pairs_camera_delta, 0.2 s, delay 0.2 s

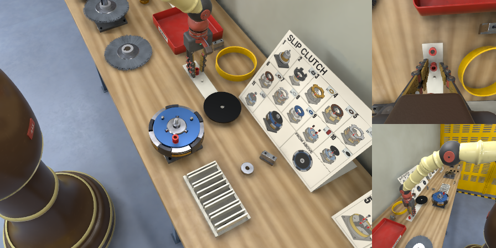R 42 -214 1235, 0 54 84, 89 -38 24, 31. Base. Camera 962, 0 -54 -84

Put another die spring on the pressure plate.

position x=-1 y=+0 z=+0 rotation rx=+0.3 ry=-0.1 rz=+0.0 grip=-18 | base forward=+0 left=+0 turn_left=+0.0
